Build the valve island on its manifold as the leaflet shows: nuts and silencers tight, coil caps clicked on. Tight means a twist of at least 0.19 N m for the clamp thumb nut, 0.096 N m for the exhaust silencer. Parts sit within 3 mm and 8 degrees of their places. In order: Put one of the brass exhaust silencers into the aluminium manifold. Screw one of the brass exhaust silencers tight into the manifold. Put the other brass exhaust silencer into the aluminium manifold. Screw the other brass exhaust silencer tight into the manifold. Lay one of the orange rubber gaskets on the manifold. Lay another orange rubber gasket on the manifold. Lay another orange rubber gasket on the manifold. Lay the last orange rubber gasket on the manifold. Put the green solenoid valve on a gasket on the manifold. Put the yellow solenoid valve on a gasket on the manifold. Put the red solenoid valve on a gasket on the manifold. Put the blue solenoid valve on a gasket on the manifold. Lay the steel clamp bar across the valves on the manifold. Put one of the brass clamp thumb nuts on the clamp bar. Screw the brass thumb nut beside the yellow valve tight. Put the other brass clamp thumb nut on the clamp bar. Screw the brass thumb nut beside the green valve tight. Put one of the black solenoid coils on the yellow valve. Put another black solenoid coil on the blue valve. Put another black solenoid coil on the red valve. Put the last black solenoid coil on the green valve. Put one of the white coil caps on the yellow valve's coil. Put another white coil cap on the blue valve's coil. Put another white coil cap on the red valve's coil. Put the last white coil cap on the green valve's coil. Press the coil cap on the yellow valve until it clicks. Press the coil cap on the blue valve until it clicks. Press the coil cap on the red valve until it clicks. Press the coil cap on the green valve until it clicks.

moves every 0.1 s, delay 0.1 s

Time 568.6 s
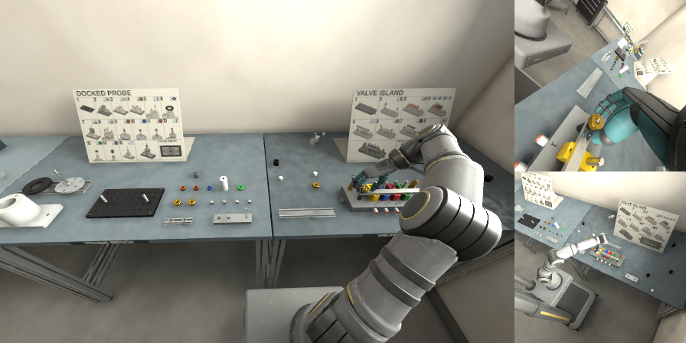C544 R588617350498600501400498502033t513516605i518562605m503562606e571564288

Rt500505500i500495500m500494500
hold
Rt500505500i500495500m500494500
Rt500504500i500494500m500494500
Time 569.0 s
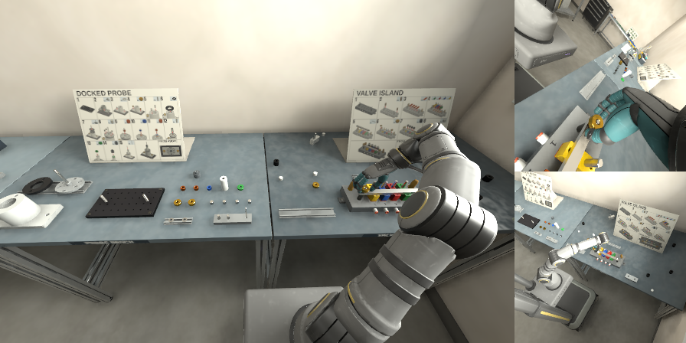C544 R588617350498600501400498499026t513520605i518559605m503558606e571564289

Rt500504500i500495500m500494500
Rt500499500i500494500m500496500
R500500501500514500500t500502500i500498500m500498499
R500500501500537499500t500507498i499496498m500497498
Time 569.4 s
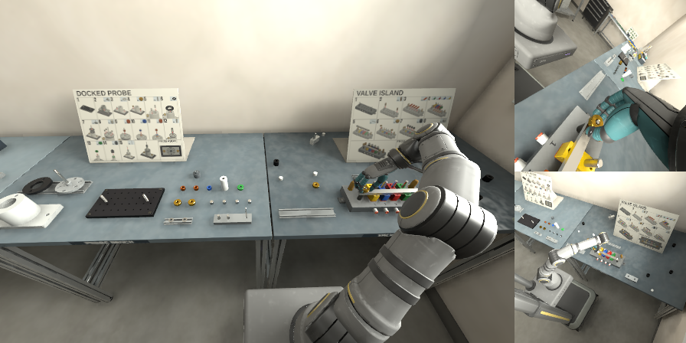C544 R588617350498600501400498499020t513521605i518554606m503554606e571564289

R500500501500557499500t501512497i499495498m500497498
R500499501500568500500i499494498m500496498
R500499501500571500500t501511497i500493498
R500499501500572500500
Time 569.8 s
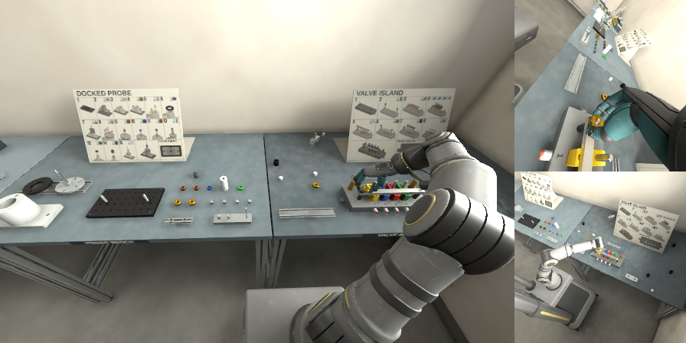C544 R588617351499600501413499549018t513523604i518554605m503553605e564557281

R500499501500572500500
R501500501501572500500
R501500501501569500500
R501500501500564499500
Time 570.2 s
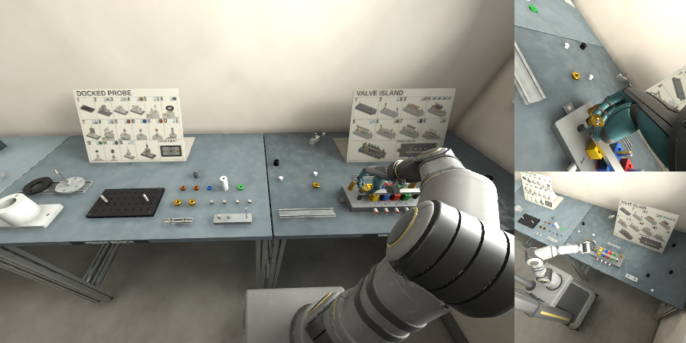C544 R589617352500600501489499599018t513523604i519553605m503554605e544548267

R501500501500558499500
R501500501500554499500
R501500501500552499500
R501500501500553499500
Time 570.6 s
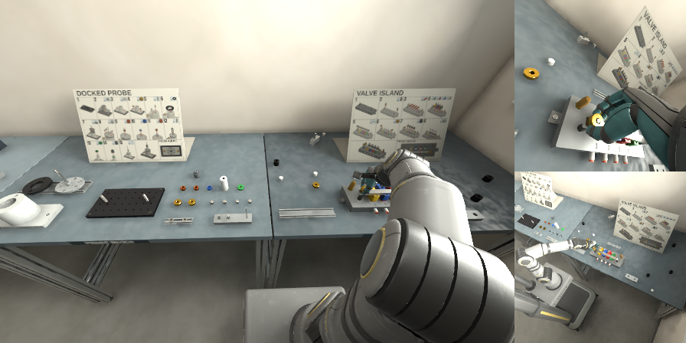C544 R589617351500600500548499588018t513524604i519554605m503554605e537548264

R501501500500556499500
R502500500500560499500
R502500500499565498500e542506528
R502499500499569498500
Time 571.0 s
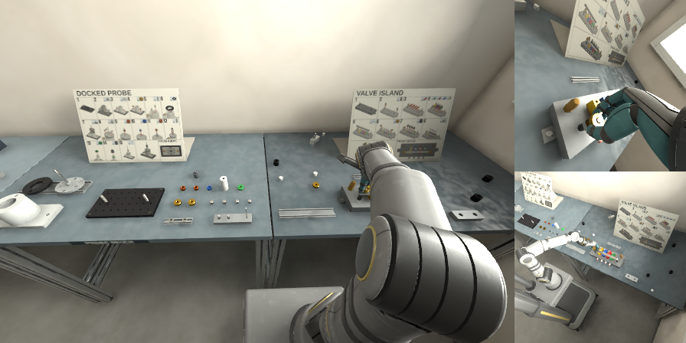C544 R590617351500600500590500543018t513524604i519555605m503554605e538548267

R503499500499571498500
R502499499499572499500
R502500499499573499500e540533554
R501500498499570499500
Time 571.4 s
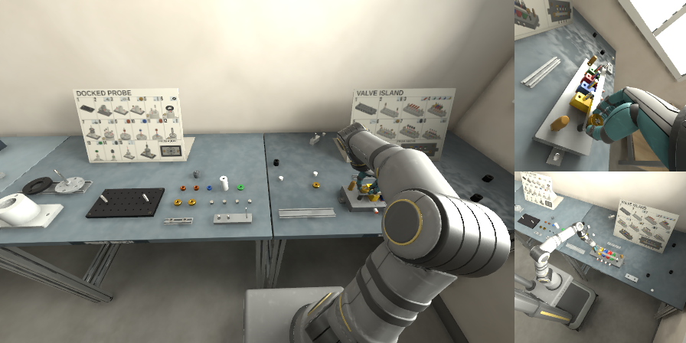C544 R590617350500600500594500465018t513523604i519554605m503553605e555553281

R501500498498551499500
R500499499498528500500
R500499499499510500500
hold
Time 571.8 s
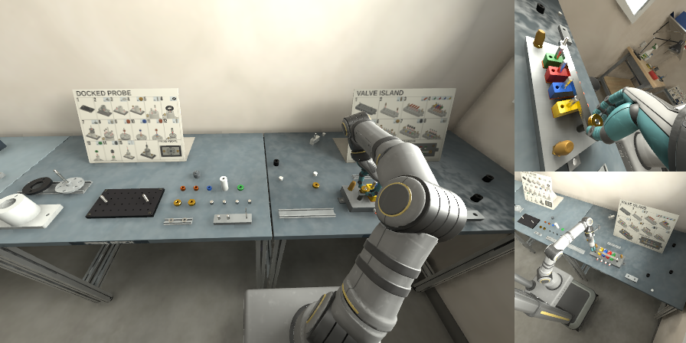C544 R590617349500600498553498415018t513523604i519553605m503553605e563562294

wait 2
Rt500506499i499496499m501498500
Rt500501500i500499500m500499500
Rt500499500i500501500m500501500
Rt500499500i500502500m500502500
Rt500499500i500503500m500503500
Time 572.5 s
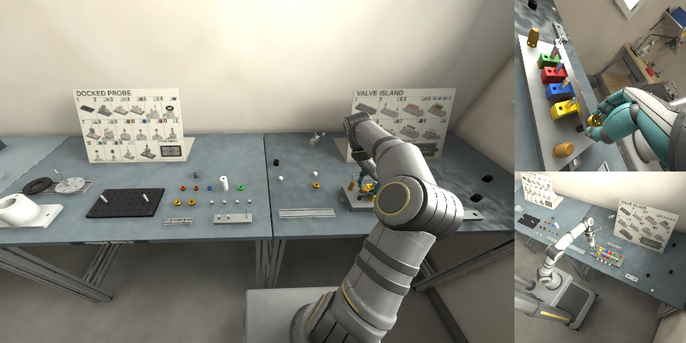C544 R590617349500600498551498414021t513520605i519554605m503553605e563563294

Rt500498500i500503500m500504500
Rt500494500i500507500m500508500
hold
Rt500497500i499505500
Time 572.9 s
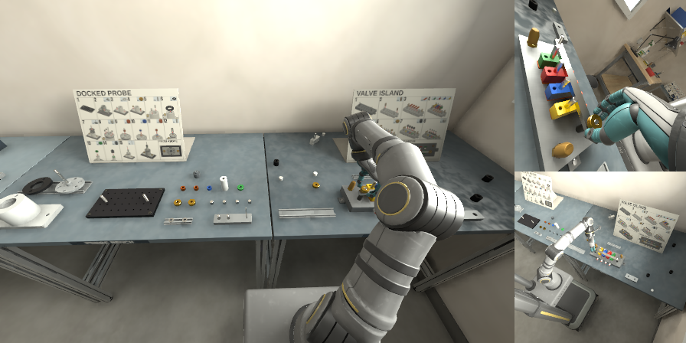C544 R590617349500600498552498414030t513517605i519559605m503559605e563563294

Rt499500500i499502500
R500500501500490500500
R500500501500468500500
R500500501500447500500t500501500e484474463
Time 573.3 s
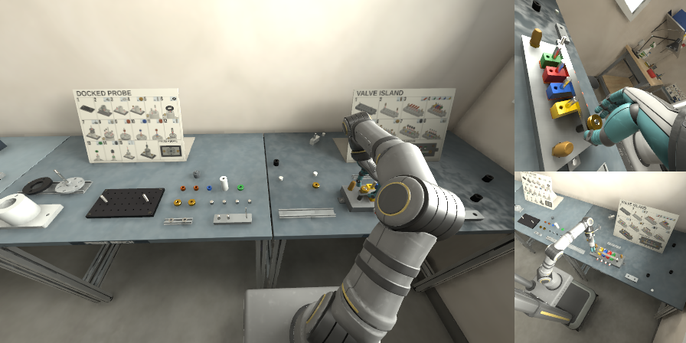C544 R590617349500600498556498417034t513516605i518562605m503562605e563563294

R500499500500433500500
R499499500500429500500
R499499501500428500500
R498500501500429500500
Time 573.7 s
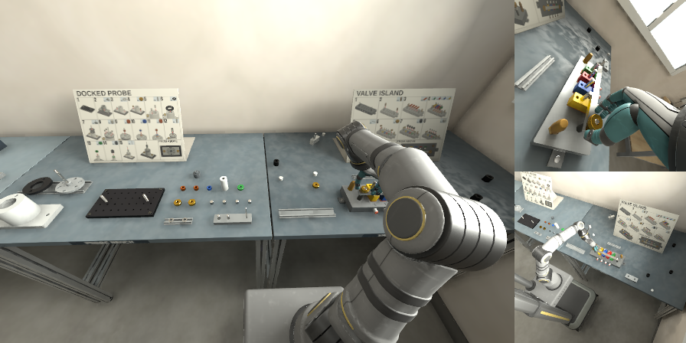C544 R590617350501600499597499477034t513516605i518562605m503562605e556553281

R499500500500431500500
R500499500501434500500
R501498500502440500500
R502497501502445500500
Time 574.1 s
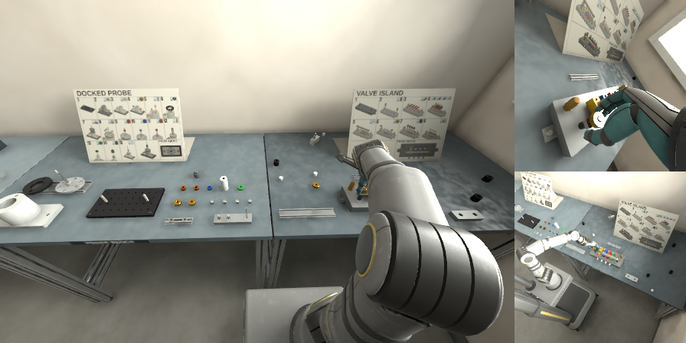C544 R589618351501600498584500554034t513516605i518562605m503562605e538548268

R502497501502448500500
R502497501502448500500
R502498502502447500500
R501499502502442501500
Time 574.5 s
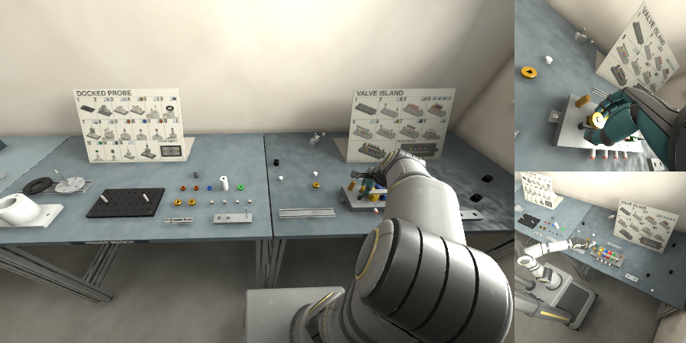C544 R589617351501600500538500593034t513516605i518562605m503562605e537548264

R501499502501436501500
R500499501501430501500
R500499501501428501500
R500500500500427501500
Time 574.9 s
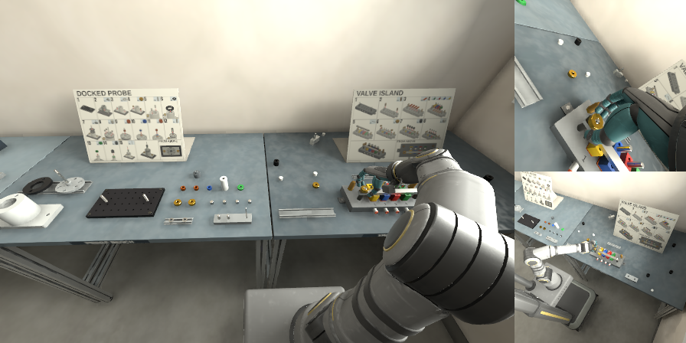C544 R589617351501600501466499594034t513516605i518562605m503562605e548549270

R501500500500427501500
R501500500500427501500e550533537
R501501499499428501500
R501501499499445501500
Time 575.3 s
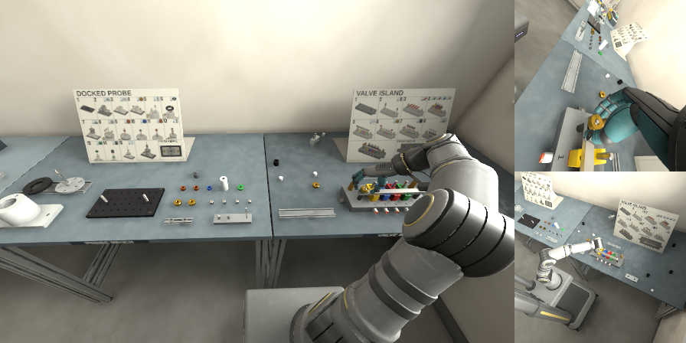C544 R588617351500600502407499537034t513516605i518562605m503562605e564557281

R501500499499468501500
hold
Rt500502500i500499500m500498500
Rt500506500i500495500m500494500
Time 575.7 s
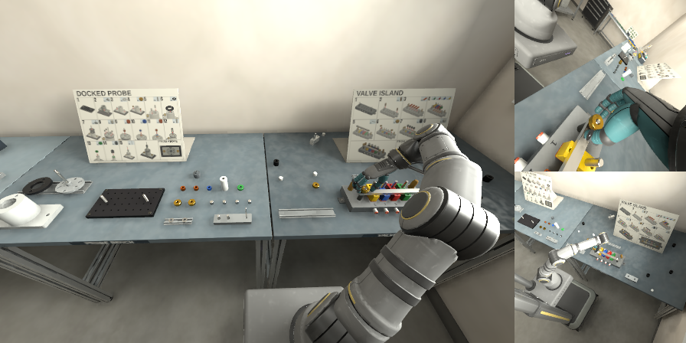C544 R588617350498600501400498499033t513517605i518562605m503562605e572564289

hold
Rt500505500i500495500m500494500
Rt500505500i500494500m500494500
Rt500500499i500495500m500494500
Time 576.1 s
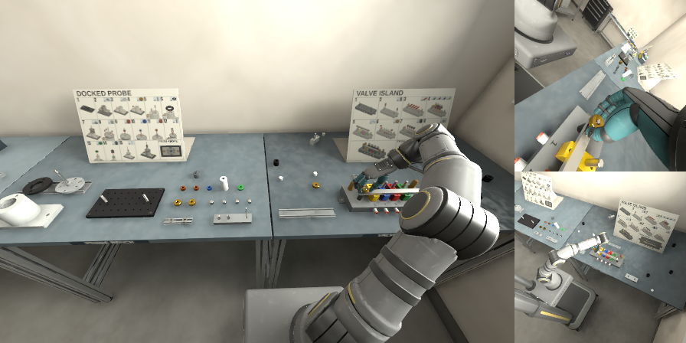C544 R588617350498600501400498500022t513522605i518557605m503556606e572565289

Ri500494500m500499500
R500500501500516500500t500504499i500498499m501498499
R500500501500539500500t501509498i500496498m501497498
R500500501500559500500t501513498i500495498m500496498
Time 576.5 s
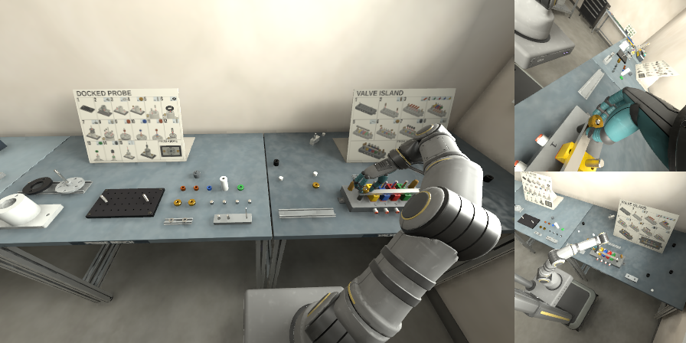C544 R588617350498600501400498508020t513521604i518554606m503554606e571564288

R500500501500569500500t501510498i499495499
R500499501500572500500i499495499
R500499501500572500500t501510498i499494499
R500500501500572500500t501512497i500493498m501496499
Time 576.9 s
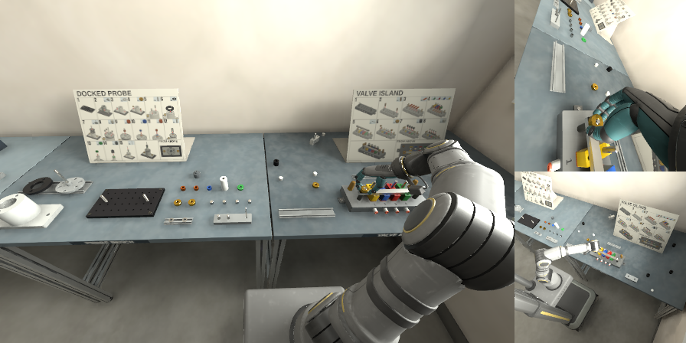C544 R588617351499600501435499576019t513523604i518554605m503554605e560554277

R501500501500572500500
R501500501500568499500
R501500501500563499500m500495498
R501500501500557499500
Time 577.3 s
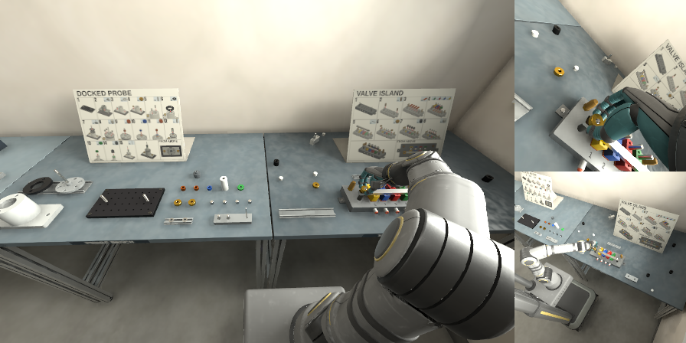C544 R589617351500600500511500599018t513524604i519554606m504554606e544548267

R501500501501554499500
R501500501500552499500
R501500501500553499500
R502500501499556499500
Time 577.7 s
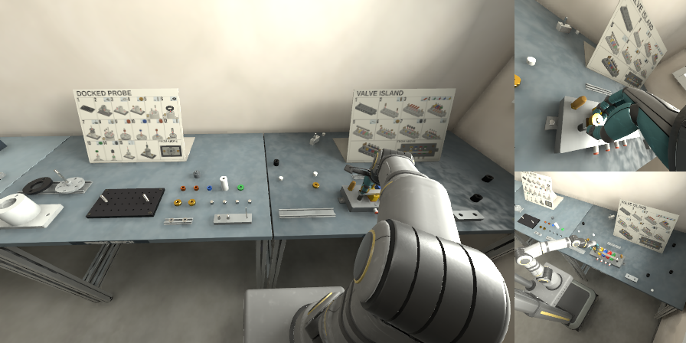C544 R590617351500600500573500569018t513524604i519555606m503555606e536548265

R502500501500560499500
R503499500500565498500t501509497i498491497e545507529
R503499500500569498500
R503499500500572498500
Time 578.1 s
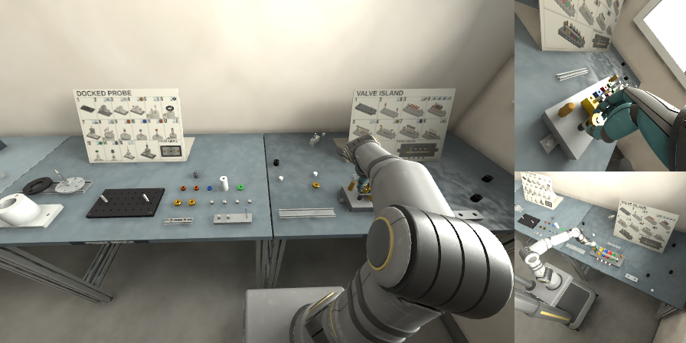C544 R590617351500600500599500514018t513524604i518555606m503554605e542548270

R502499499499573499500
R502500499498573499500
R501500498498569499500
R501500498498549499500t500512497i500493498m501497499
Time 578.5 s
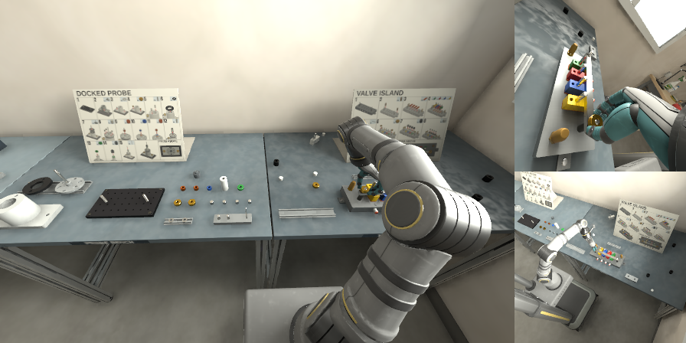C544 R590617350500600499576499435018t513522604i517553605m503553605e559557286

R500499499499526499500
R500499499
R500499499500502500500
hold
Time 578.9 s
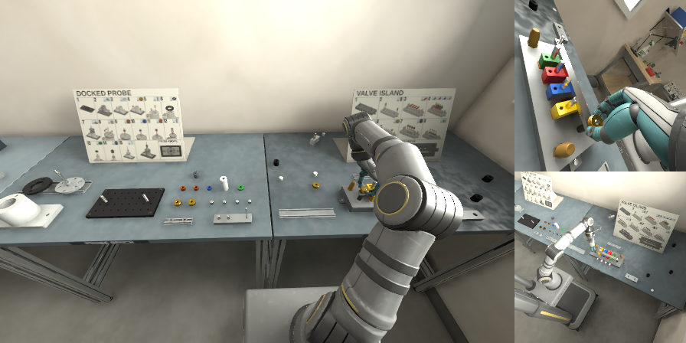C544 R590617349501600498551498414018t513522604i518553605m504553605e563563294

hold
Rt500506499i500497499m500499499
Rt501500500i499500500m500499500
Rt500499500i500501500m500501500
Rt500499500i500502500m500502500
Rt500499500i500502500m500503500
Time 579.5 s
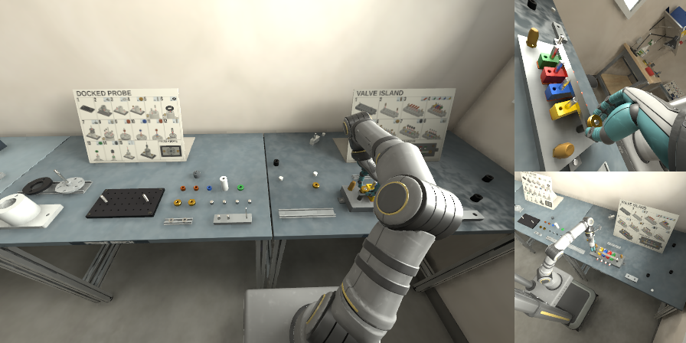C544 R590617349501600498551498414022t513520605i518554605m504554605e563563294

Rt500498500i500503500m500504500
Rt500494499i500507500m500507500
Rm500506500
Rt500498500
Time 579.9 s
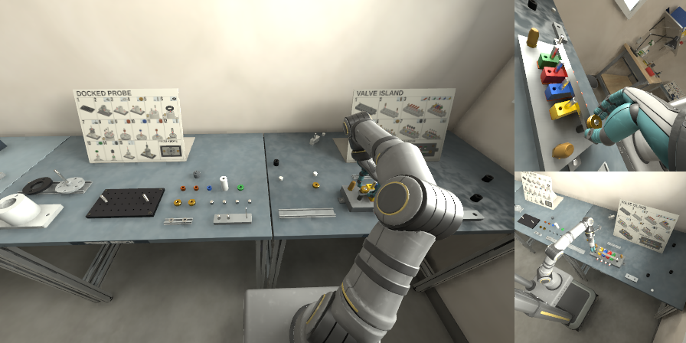C544 R590617349501600498551498414030t513517604i518559605m504559605e563563294

hold
R500500501500487500500e500495492
R500500501500465500500
R500500502500444500500
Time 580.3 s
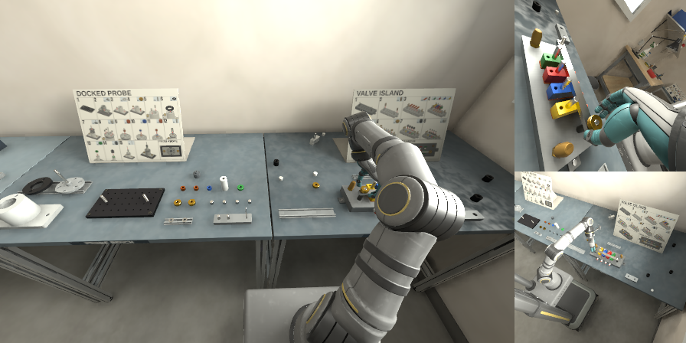C544 R590617349501600498557498418034t513516604i518562605m504562605e563563294

R499499501500433500500
R499499501500429500500
R499499500500428500500
R498500499500429500500
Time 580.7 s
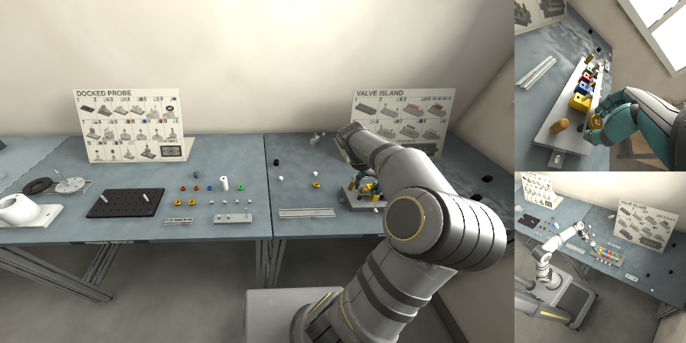C544 R590617351501600499598499479034t513516604i518562605m504562605e555553280

R498500499500431500500
R499499500501435500500
R501498501502440500500
R502497501502445500500
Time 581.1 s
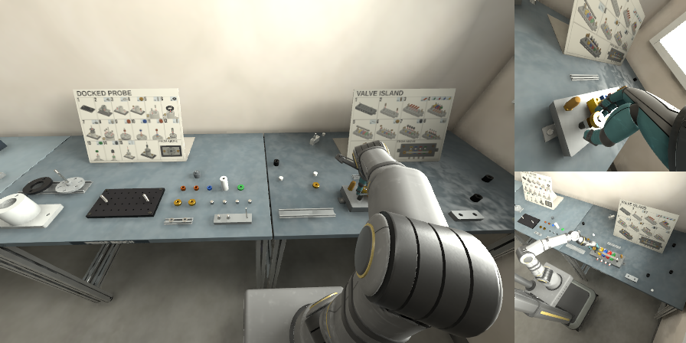C544 R589618351501600498583500555034t513516604i518562605m504562605e538548267

R503497501502448500500
R502498502502448500500
R501498502502447500500
R500499502501442501500
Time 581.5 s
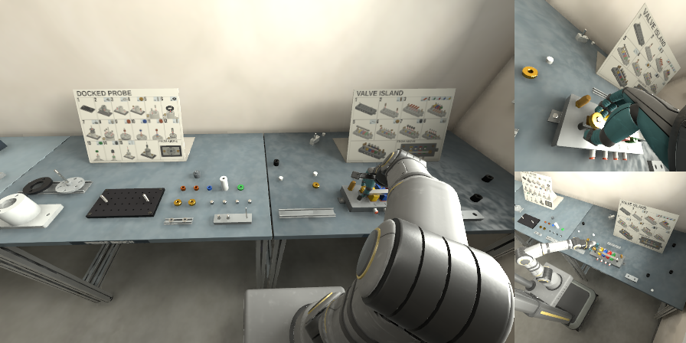C544 R589617351501600500536499593034t513516604i518562605m504562605e537548264

R500499502501435501500
R500500502501430501500
R501500501501428501500
R500500500501427501500e555522532
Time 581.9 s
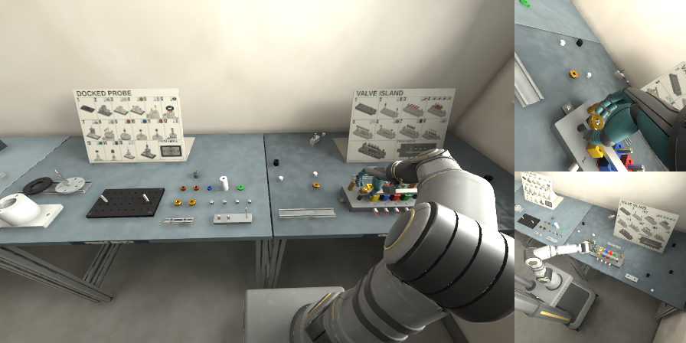C544 R588617352501600501464499593034t513516604i518562605m504562605e548549270

R501500499500427501500
R501500499500427501500
R502500499499429501500
R501500500499447501500
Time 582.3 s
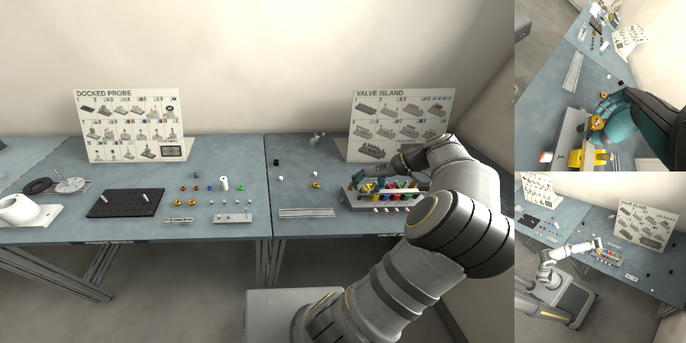C544 R588617351500600502406499535034t513516604i518562605m504562605e565557281

R501500500498470501500
hold
R500500499499497500500t500503500i500499500m500498500
Rt500506500i500496500m500495500
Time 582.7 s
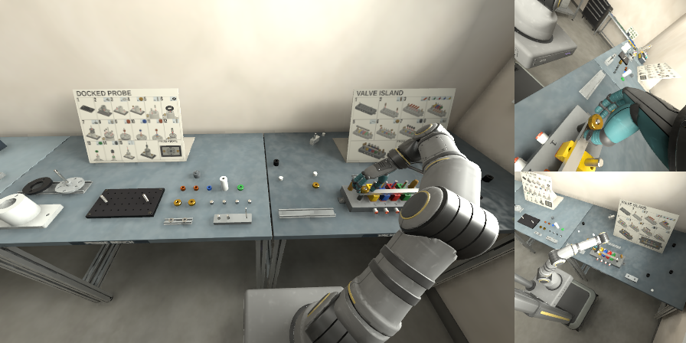C544 R588617350498600501400498499034t513516604i518562605m504562605e572565289

hold
Rt499505500i500496500m500495500
Rt499504500i500496500m500495500
Rt499500500i500496500m500495500
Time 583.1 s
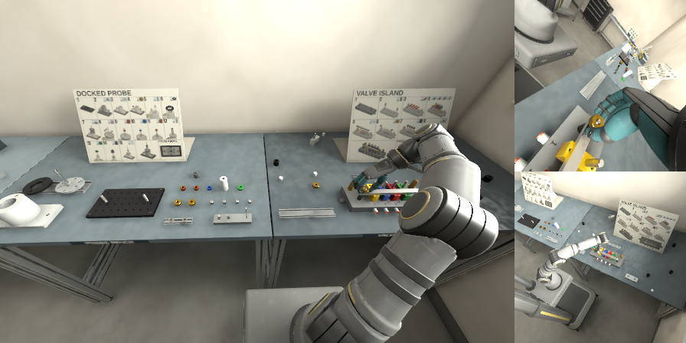C544 R588617350498600500400498499023t513521605i518558605m504556605e572565289

Rt500499500i500496500m500495500
Ri500496500m500500499
R500500501500502500500i500495500m500501499
R500500501500519500500t500503499i500499500m500498499
R500500501500541500500t500507499i500497499m500496500
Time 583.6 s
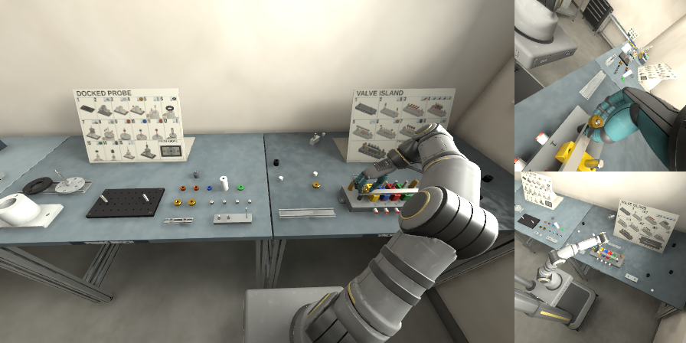C544 R588617350498600500400498499022t513520605i518554606m504555605e572565289

R499500501500560500500
R500499501500569500500m500497499
R500499501500572500500t502508498i499496498m500496498
R500499501501573500500t502509498
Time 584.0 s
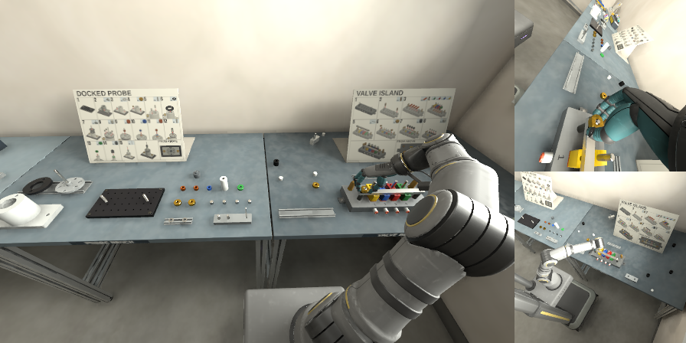C544 R588617351499600501415499553020t511522605i518553605m504554606e564556280

R500499500501573500500t503510498i499495499
R501499500500572499500t502511498i499494499m500496499
R501499500500568500500t502511497
R501500500500562499500m500494498
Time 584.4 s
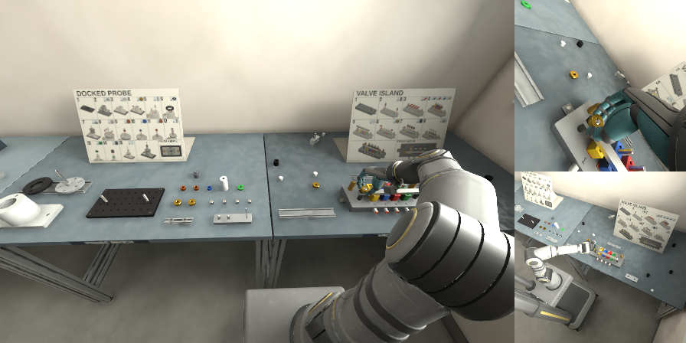C544 R589617352500600501483499599019t512523604i518554605m503554605e547549269

R501500501501557499500t502509498i500492498
R500500501500554499500
R500500501500552499500e486501503
R500500501500553499500
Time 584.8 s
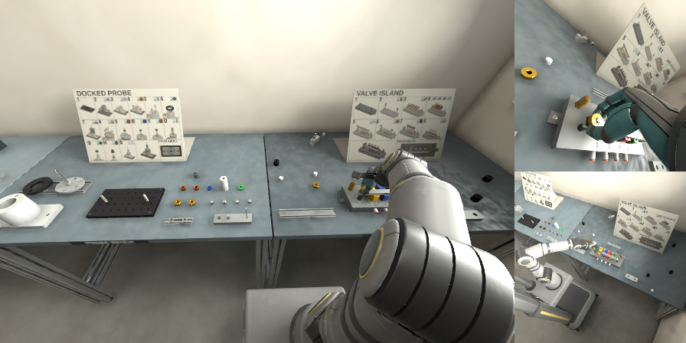C544 R590617351501600500550499586018t513524604i518554606m503553606e537548264

R501500501500557499500
R502500501500561499500
R502499500500566498500
R502499500500569498500
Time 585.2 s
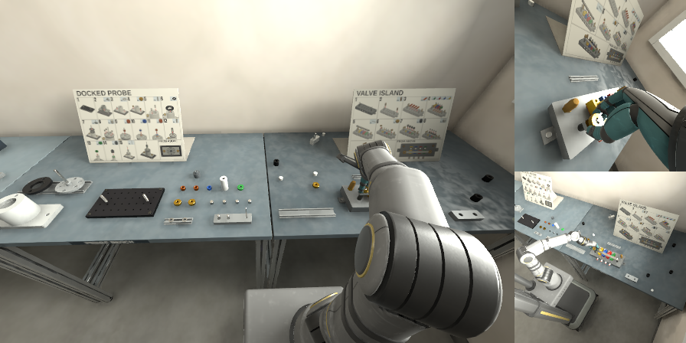C544 R590617351500600500592500539018t513524604i518554606m503553605e539548268

R502499500499572498500
R502499500499573499500
R501500500498573499500e539535555
R501500499498567499500
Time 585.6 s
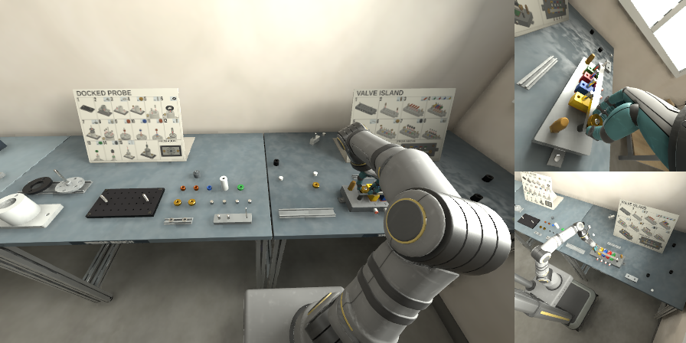C544 R590617350500600500592500461018t513522605i518553606m503552605e557554282

R501500499498547499500
hold
hold
R500500500499502500500
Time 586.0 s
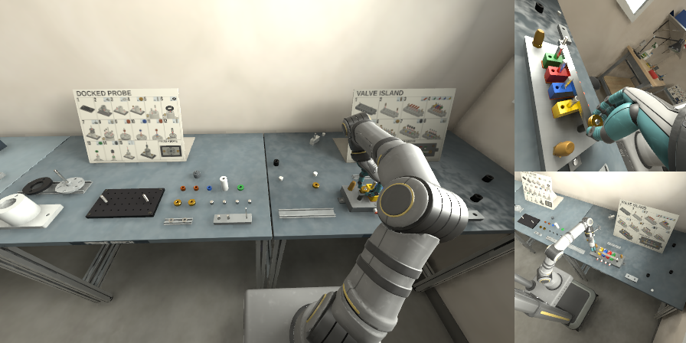C544 R590617349501600499553499415018t512522605i518553605m503552605e564563294

hold
Rt502508498i499497499m501497499
hold
Rt501504499i500498499m500499499
Rt499500500i500499500m499500500
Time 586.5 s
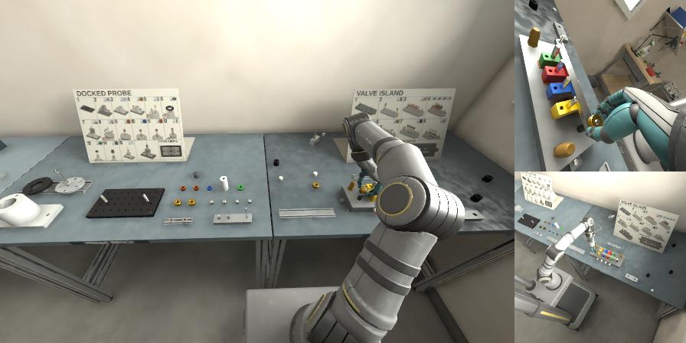C544 R590618349501600498551498414020t512521605i518553605m503553605e564563294

Rt500499500i500501500m499501500
Rt500498500i500502500m500502500
Rt500498500i500502500m500502500
Rt500497500i500503500m500504500
Rt501495500i500508500m500508500
Rt501497500i500507500
hold
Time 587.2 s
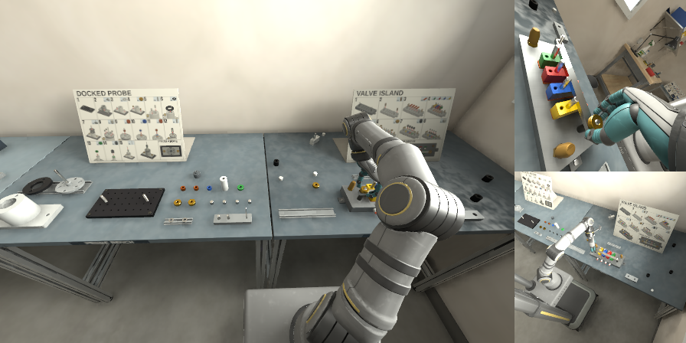C544 R590618349501600498551498414030t512517605i518559606m503559605e564563294

hold
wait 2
R500499500500486500500m501500500
R500499500500463500500
R500499501500442500500
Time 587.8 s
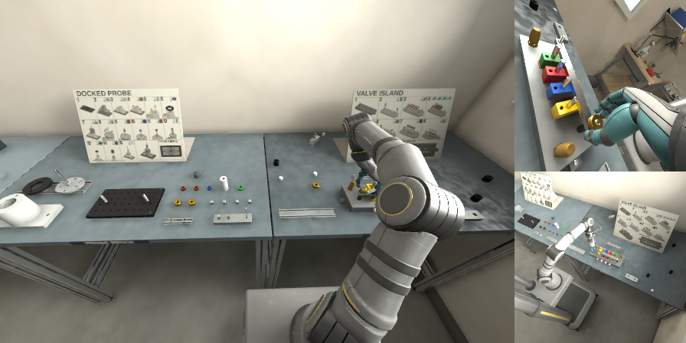C544 R590618349501600498554498416034t512516605i518562606m503562605e564563294

R500499500500432500500
R499499501500429500500
R499499500500428500500
R498500500500429500500
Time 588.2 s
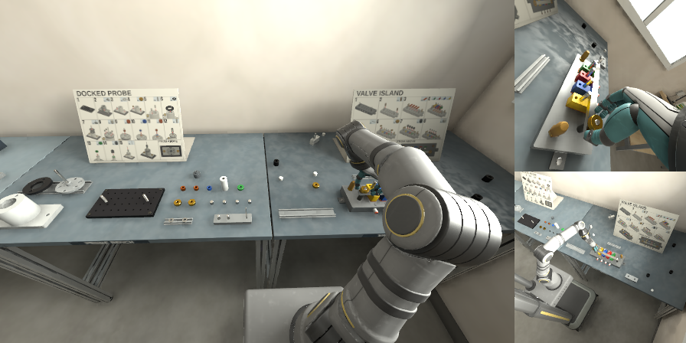C544 R591617350501600499596499471034t513516605i518562606m504562605e555553280

R499500500500431500500
R500500501501435500500
R501498501502441500500
R502497501502446500500
